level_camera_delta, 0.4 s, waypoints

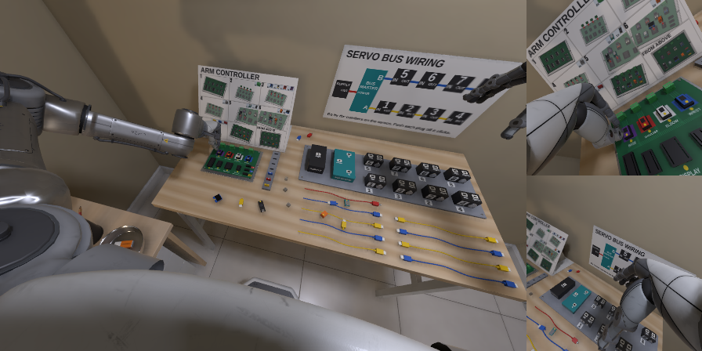R 485 258 349, -30 96 2, 8 0 100, 104, tips 9 -10 133, 25 112 135, 6 113 135, -11 113 131. L -195 585 574, 0 100 2, -19 2 -98, 1, tips 16 -36 134, 17 -59 136, 7 -49 68, -11 -46 60. Base. Head 14 54. Camera 648, 0 82 58, 100 0 0

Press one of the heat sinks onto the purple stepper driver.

R499501500m500500500 L503513501500502499499t502486495i502514495m500500500r500500500 B500500500 E500500
